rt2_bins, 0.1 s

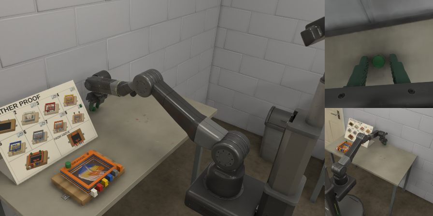R 896 -76 21, 38 -3 -93, -10 -100 0, 36. Base. Camera -179 876 863, 47 -72 -51, -82 -57 6

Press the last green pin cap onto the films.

0 128 128 128 128 128 128 172 128 128 128
